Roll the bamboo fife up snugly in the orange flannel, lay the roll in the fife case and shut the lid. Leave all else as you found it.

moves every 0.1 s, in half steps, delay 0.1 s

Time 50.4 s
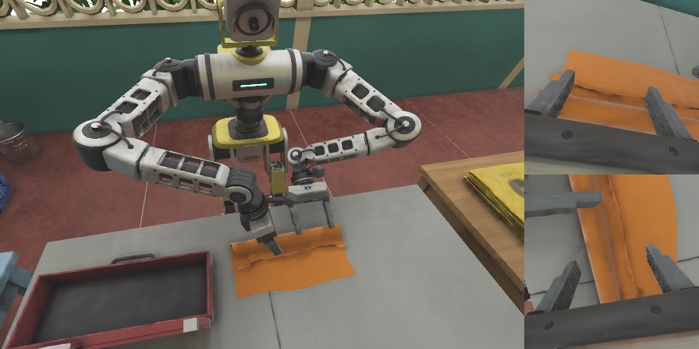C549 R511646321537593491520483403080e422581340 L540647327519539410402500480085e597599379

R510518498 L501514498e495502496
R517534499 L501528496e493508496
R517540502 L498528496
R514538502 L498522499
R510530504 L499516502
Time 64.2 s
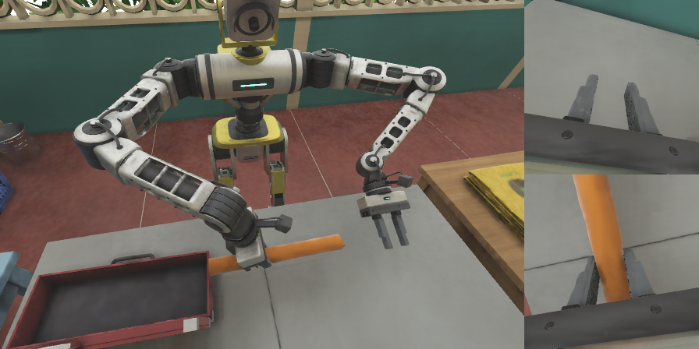C549 R499635304535594501519494402030e416580341 L586636311518539410402500480033e619583409

R401500483
R401500480
R401500480
R399500482500502500500
R401500483e450500531
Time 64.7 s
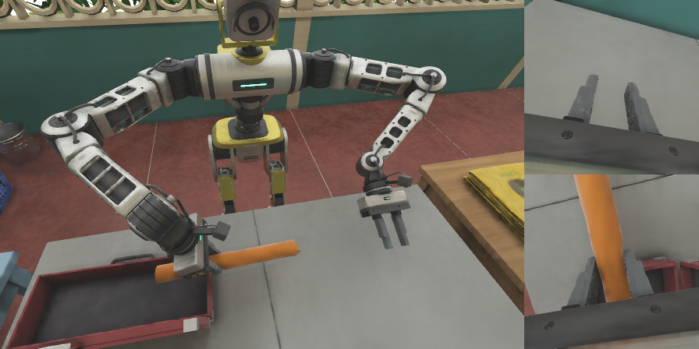C549 R472635300535594502519495402030e399581349 L586636311518539410402500480033e619583409

R402500482e458498530
R402502482e465500525
R402502482e469504524 L500502500
R402500482e473500525
R402500482
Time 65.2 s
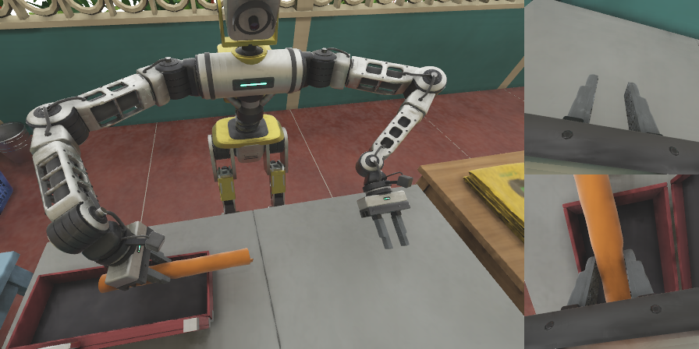C549 R444636295535594502519495402030e388581357 L586636311518539410402500480033e619583409

R404500483
R404500483
R405502484
R424500487
R445500490
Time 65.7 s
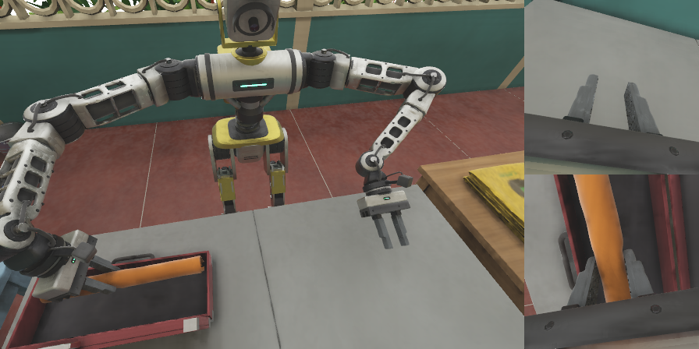C549 R418636290535594502518495402030e385582360 L586636311518539410402500480033e619583409

R473500495
hold
R500500500
hold
hold
hold
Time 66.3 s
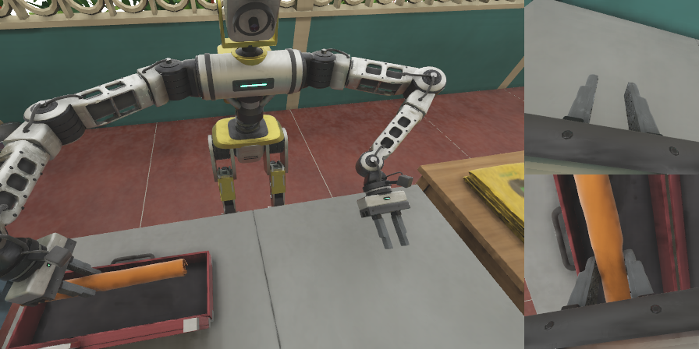C549 R412636289535594501518495402030e385582360 L586636311518539410402500480033e619583409

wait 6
R499516502500502500500
R497534500500504500500
R496552502504504501500
R497560503507502501500
R502560504509500502500
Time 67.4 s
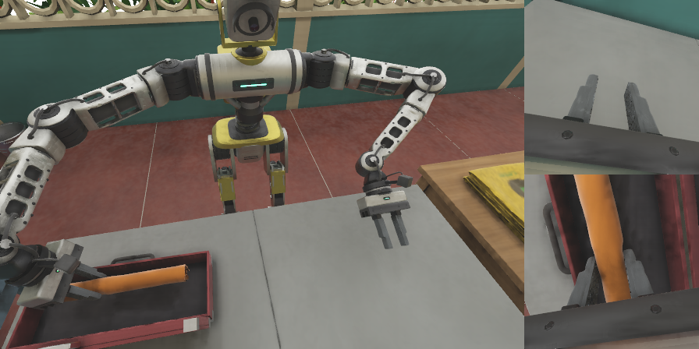C549 R412646290534594503516498401030e386586359 L586636311518539410402500480033e619583409

R500554506509500502500
R498542509509500502500
R497530513507500501500
R498518514507500501500
R498510514506500500514
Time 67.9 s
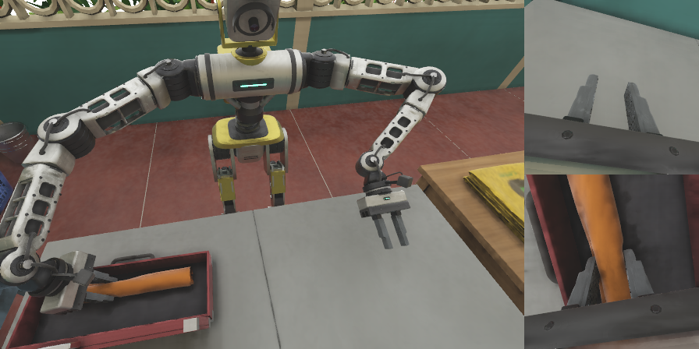C549 R412657292533594511516506401030e389590357 L586636311518539410402500480033e619583409

R499504510503500500511
hold
hold
hold
hold
R500482497497500500500
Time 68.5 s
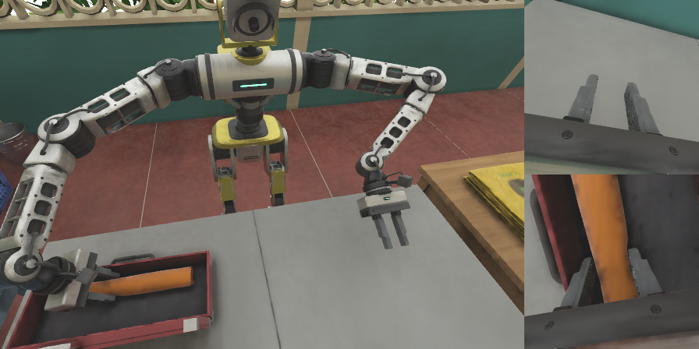C549 R411657294533594512516507402041e389591357 L586636311518539410402500480033e619583409

R501460496494500500500
R501436493493500499500
R504420490489500498504e482462511
R512416484480500504500e480460517
R518416479474502512504
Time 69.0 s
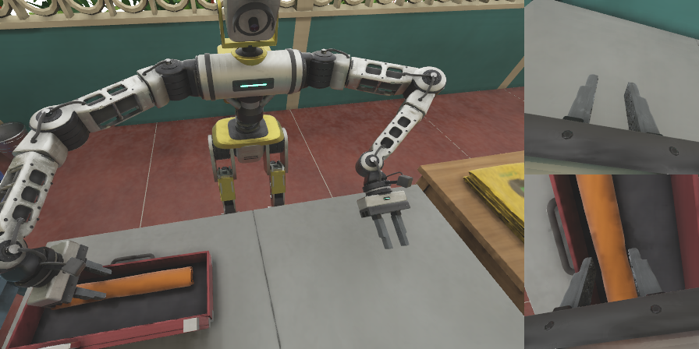C549 R412642291533594504516499401045e384583361 L586636311518539410402500480033e619583409

R522416477470506516500
R524418473469506518504
R524420466470504516500
R524424457473504516500
R527428439478504513500
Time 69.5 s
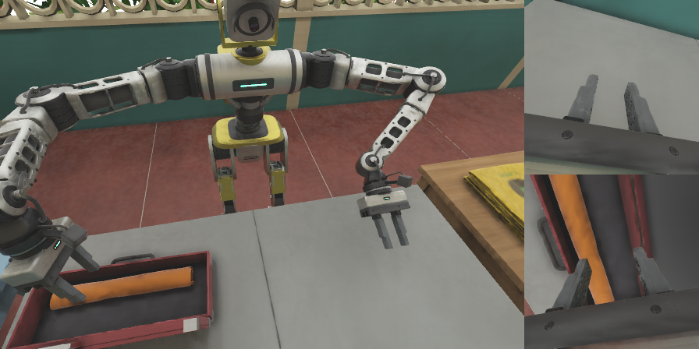C549 R418619283517595476514473405052e383575363 L586636311518539410402500480033e619583409

R530430423484502510500
R529434414485502508500
R524440415485502508500
R518452431488502505500
R515468452492502503500
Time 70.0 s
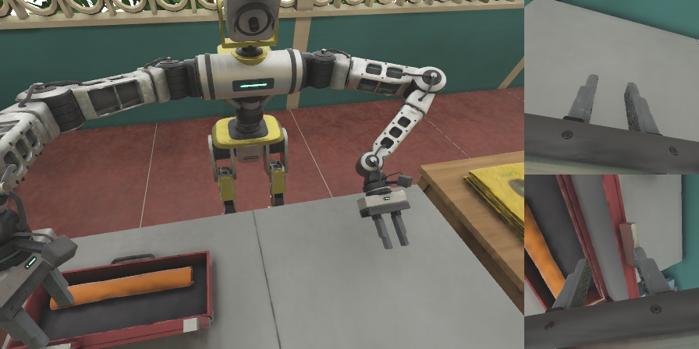C549 R426601262508592461515460409052e401568349 L586636311518539410402500480033e619583409

R507482474
hold
R498500499499500502500
hold
R500504500
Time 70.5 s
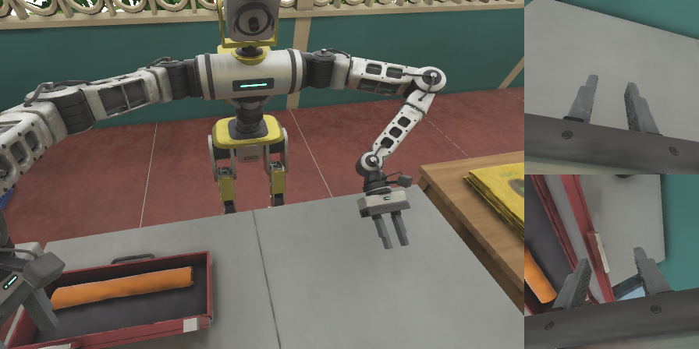C549 R427598257507591459515458410052e405566347 L586636311518539410402500480033e619583409

R499518504
R499536507
R498544509
R498546511
R498534517498500499500
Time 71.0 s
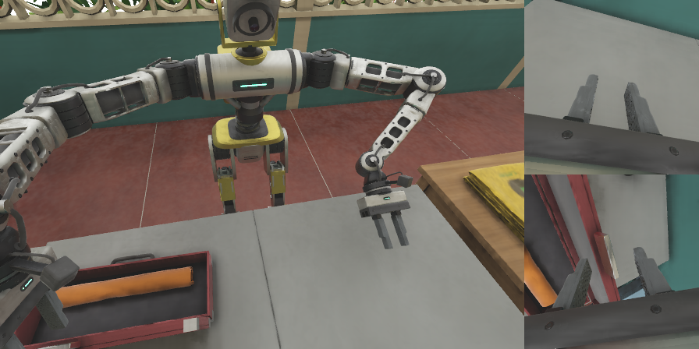C549 R427605259506591458515458410052e400571349 L586636311518539410402500480033e619583409

R496520526496500499496e461502527
R492504543493500499500e446496541
R489496559491500498490e438506547
R487496570489500498500
R484504576486500498491
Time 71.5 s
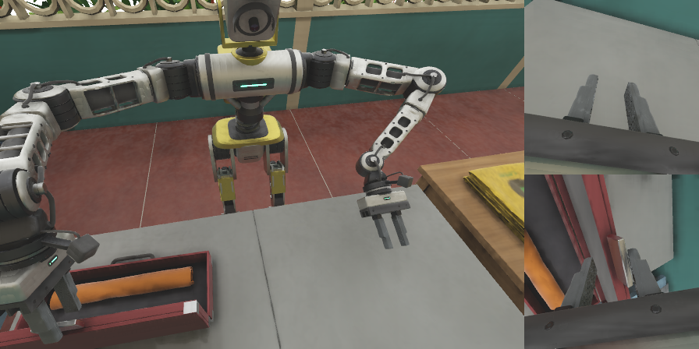C549 R425608270508587452514451414039e385572361 L586636311518539410402500480033e619583409

R486510578486500498500
R489518577487500497494
R491530572487500497500
R491540566486500498500
R492550562484500497500
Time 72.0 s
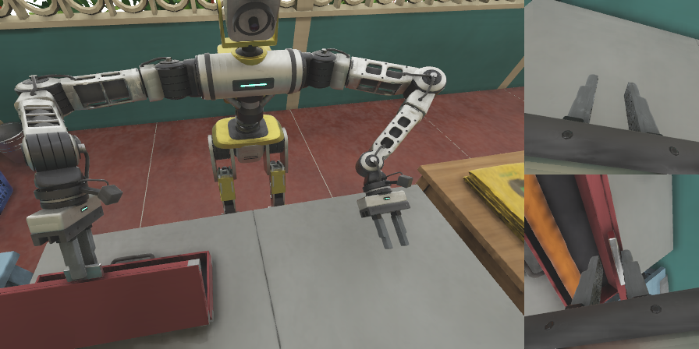C549 R421613291509579440512439422024e370579382 L586636311518539410402500480033e619583409

R493558557484498497500
R492562549486498498500
R493562539487500497500
R495560530489500498500
R495556524489500498500
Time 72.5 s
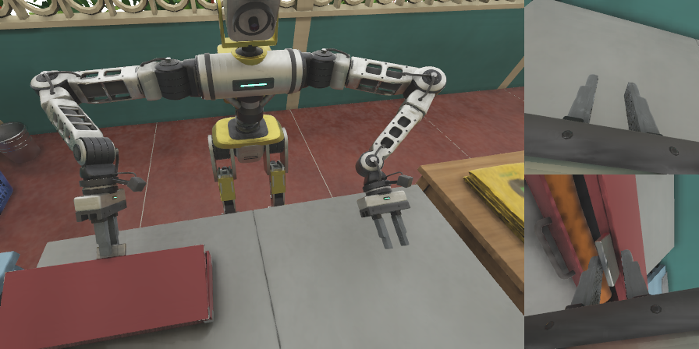C549 R419630305511570429511428431024e365584398 L586636311518539410402500480033e619583409

R497550519489500498500
R497546513491500498500
R501538508493500499500
R500530506494500500500
R500520503
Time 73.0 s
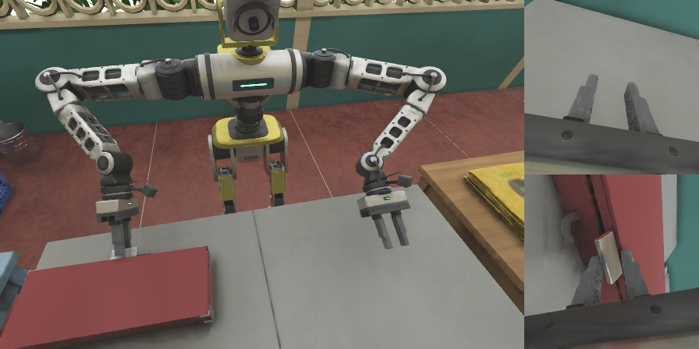C549 R419642309512563423510422438024e365584400 L586636311518539410402500480033e619583409

R499514502498500499500
hold
R500502500
hold
hold
R498492509499500502503
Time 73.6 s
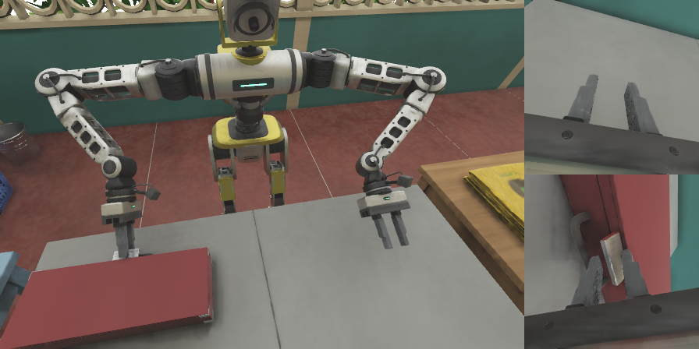C549 R419645309512562422510421439024e365584400 L586636311518539410402500480033e619583409

R497482516502500501509e498502527
R496472520509500502500e496504529
R494466522517500502504
R497464519526500504500
R500462516532500506507
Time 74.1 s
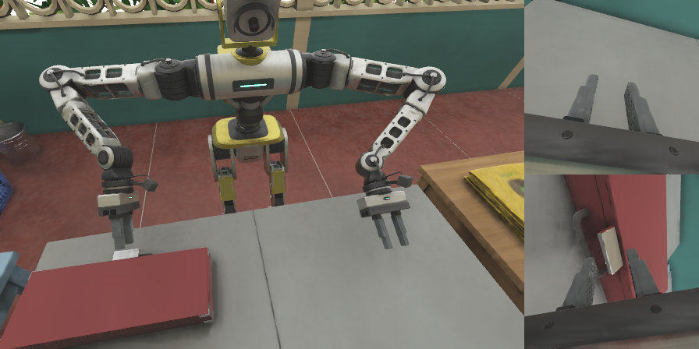C549 R417638314511569428511427432037e364584406 L586636311518539410402500480033e619583409

R501462514534500506500
R500462513536500505500
R498470511529500504500
R499478510519500503500
R500488506510500501500
